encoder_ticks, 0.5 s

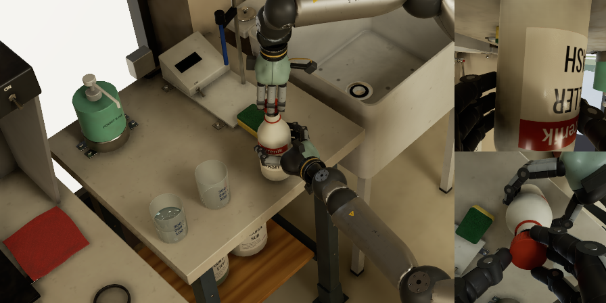R joints 127 32 -136 58 -80 37 20, 656 -409 241, 9 1 -100, 3 100 1, 33, tips 0 -28 144, 23 9 147, 0 23 146, -23 7 146. L joints 66 -18 -87 48 -4 -10 -22, 649 -409 108, 50 -82 -27, 85 52 0, 71, tips 0 51 145, 23 -38 147, 0 -38 147, -23 -37 147. Torso joints 680. Camera 572 833 1465, 11 -66 -74, -99 -4 -11
3488,2414,501,2710,1132,2469,2275,33,0,-28,144,23,9,147,0,23,146,-23,7,146,2801,1845,1058,2593,2001,1930,1799,71,0,51,145,23,-38,147,0,-38,147,-23,-37,147,680

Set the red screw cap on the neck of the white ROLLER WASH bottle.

3483,2424,511,2727,1140,2454,2289,18,0,0,134,23,-7,139,0,7,140,-23,-5,141,2801,1845,1057,2594,2003,1929,1797,56,0,20,141,23,-20,144,0,-19,144,-23,-19,144,680
